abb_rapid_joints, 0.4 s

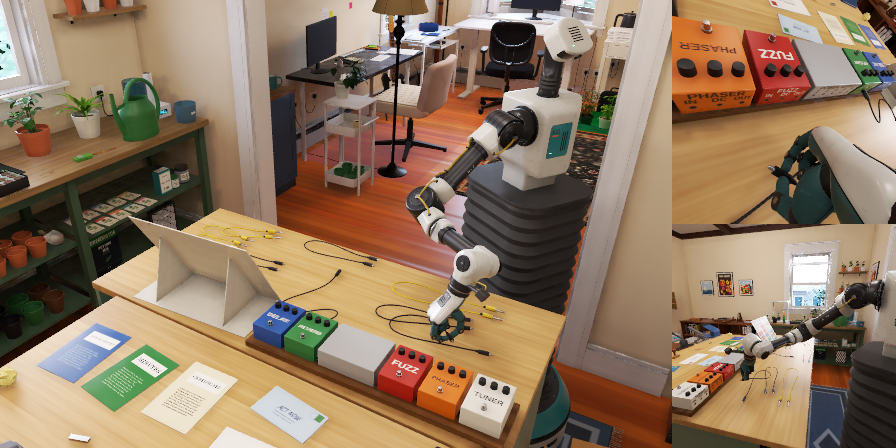R joints -6 54 95 31 -91 110, 343 -567 42, 13 24 -96, -23 -94 -26, 0, tips 18 36 106, 19 57 108, 7 45 63, -10 43 56, -22 42 51. Torso joints 430. Base. Camera 1301 -1359 1051, -79 38 -48, 43 90 0
MoveAbsJ [-6.1,53.6,95.2,31.2,-90.5,110.1], vmax, fine, tool0;
g_MoveTo 0.0;
Set_thumb [18.0,35.6,106.0];
Set_index [19.3,56.5,108.1];
Set_middle [6.5,44.7,62.7];
Set_ring [-10.1,43.1,55.6];
Set_little [-21.6,41.5,50.9];
Set_torso [430.0];
Set_base [0.0,0.0,0.0];

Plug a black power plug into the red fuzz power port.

MoveAbsJ [-1.6,55.0,87.3,38.1,-92.9,118.2], vmax, fine, tool0;
Set_thumb [18.9,43.3,102.7];
Set_index [20.5,47.6,102.9];
Set_middle [6.5,44.5,63.3];
Set_ring [-10.4,42.6,55.7];
Set_little [-20.8,40.7,51.5];
Set_base [0.0,-0.1,0.0];
